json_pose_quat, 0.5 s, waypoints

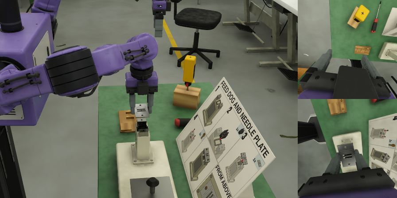R 441 -82 210, 0 1 -100, 100 10 1, 44. L 510 315 332, 0 0 -100, 0 -100 0, 94. Base. Camera 424 -1017 812, 4 85 -52, 100 -3 2
{"right": {"position": [0.441, -0.082, 0.210], "rotation": [0.002, -0.673, -0.740, -0.006], "gripper": 0.044}, "left": {"position": [0.510, 0.315, 0.332], "rotation": [0.000, 1.000, 0.000, 0.000], "gripper": 0.094}, "base": [0.000, 0.000, 0.000]}

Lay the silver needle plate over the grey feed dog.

{"right": {"position": [0.444, -0.113, 0.205], "rotation": [0.001, -0.673, -0.740, -0.004], "gripper": 0.036}}
